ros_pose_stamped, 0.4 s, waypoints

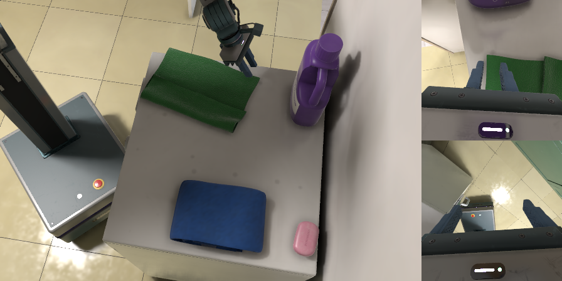R 724 -239 1085, 0 0 -100, 0 -100 0, 110. L 413 609 902, 43 25 -87, 50 -86 0, 28. Camera 902 110 1922, -33 24 -91, 59 81 0
right_pose: {position: {x: 0.7242, y: -0.2393, z: 1.0846}, orientation: {x: 1.000, y: 0.000, z: -0.001, w: 0.001}}
right_gripper: {position: 0.1100}
left_pose: {position: {x: 0.4133, y: 0.6090, z: 0.9024}, orientation: {x: -0.932, y: -0.253, z: -0.250, w: 0.067}}
left_gripper: {position: 0.0283}

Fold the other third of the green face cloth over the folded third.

left_pose: {position: {x: 0.4176, y: 0.6105, z: 0.8702}, orientation: {x: -0.932, y: -0.253, z: -0.250, w: 0.067}}
